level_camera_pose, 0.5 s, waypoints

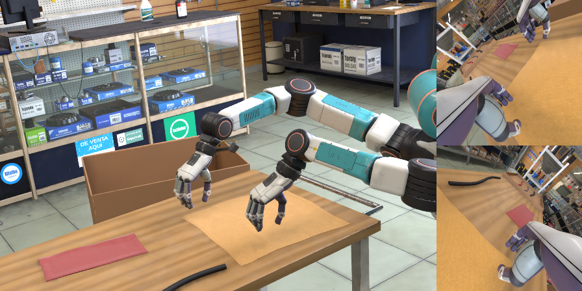R -125 665 1499, 0 100 0, -80 0 -60, 38, tips 15 21 122, 21 74 123, 4 74 123, -12 75 120, -28 76 107. L 62 666 1336, 1 100 -1, 99 -1 17, 40, tips 15 -20 122, 21 -75 123, 4 -75 123, -12 -76 120, -27 -75 107. Camera 725, -3 32 95, 100 10 0
R469666625500600500420500440038t500500500i500500500m500500500r500500500l500500500 L515666584501600499599499517040t500500500i500500500m500500500r500500500l500500500

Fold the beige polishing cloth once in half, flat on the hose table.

R469667623500600500421500439038i500499500m500499500 L492667575500600499598500521040i500501500
